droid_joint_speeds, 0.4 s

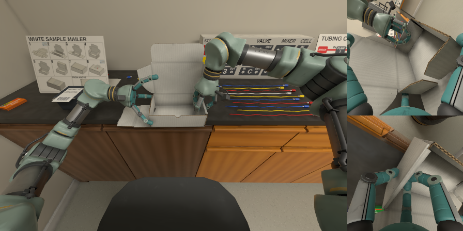R joints 106 31 -93 95 -107 107 119, 511 -118 45, 0 11 -99, -1 99 11, 12, tips 0 -22 145, 5 9 141, -5 9 140. L joints 53 39 -34 98 -80 76 168, 511 74 92, 1 -98 -18, -86 8 -51, 142, tips 0 101 134, 87 -50 134, -86 -49 135. Torso joints 294. Base. Head 0 43. Camera 109 0 379, 73 0 -69, 0 -100 0

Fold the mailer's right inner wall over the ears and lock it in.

[0.09, -0.21, -0.22, -0.06, -0.14, 0.16, 0.01, 0.91, 0.000, 0.000, 0.000, -0.003, -0.002, -0.002, 0.000, 0.000, 0.000, 0.00, -0.01, 0.00, -0.01, 0.00, 0.00, 0.00, 0.00, 0.000, 0.000, 0.000, 0.000, 0.000, 0.000, 0.000, 0.000, 0.000, 0.000, 0.000, 0.000, 0.000, 0.00, 0.00]
